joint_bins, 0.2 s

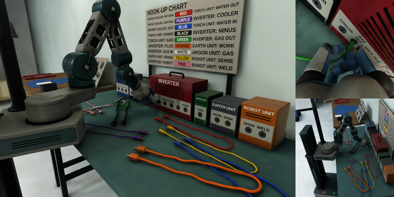R joints -37 19 25 147 2 -34 93, 570 217 55, 65 19 -74, 28 -96 0, 10, tips 0 -14 159, -14 0 124, 0 15 157, 24 0 96. Torso joints 593. Base. Camera 138 -742 391, 37 88 -28, 92 -39 -2

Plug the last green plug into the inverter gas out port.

128 128 128 128 128 128 128 0 128 129 127 128 128 128 128 123 125 128 128 128 128 128 128 128
